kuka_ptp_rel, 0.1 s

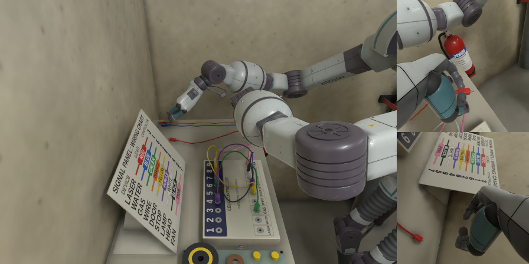R joints 54 37 -29 93 50 -54 -55, 866 -257 160, 65 -23 -73, 38 93 5, 9, tips 24 38 133, 26 79 135, 9 54 93. L joints 100 22 -103 102 107 -45 -28, 516 -170 111, -15 2 -99, 16 99 0, 0, tips 24 -43 132, 29 -72 136, 9 -56 79. Torso joints 530. Base. Camera 703 747 761, 5 -83 -56, -100 -4 -3

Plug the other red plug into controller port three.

R: PTP_REL {A1 -1.38, A2 0.28, A3 -0.10, A4 0.29, A5 -1.37, A6 1.63, A7 -0.35}
L: PTP_REL {A1 0.75, A2 1.87, A3 -0.65, A4 2.44, A5 -2.36, A6 1.40, A7 -1.03}
L: GRIP(0.5)
